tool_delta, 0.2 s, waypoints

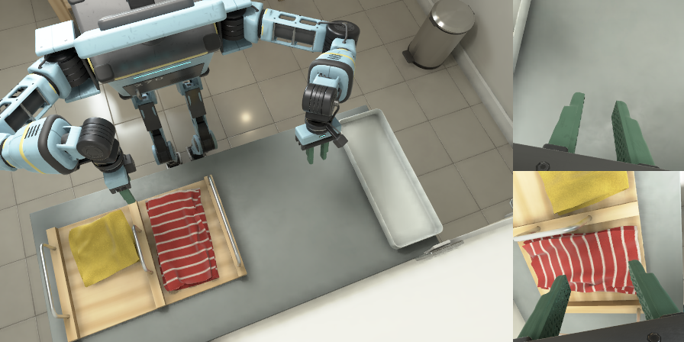R -296 974 311, 9 97 -23, -35 25 91, 60. L 210 1000 420, 12 94 -32, -93 0 -36, 30. Base. Camera 1205, 4 94 35, 100 -4 0

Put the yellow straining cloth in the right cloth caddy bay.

R500499500498501500500 L500502500500500501500 B500533500
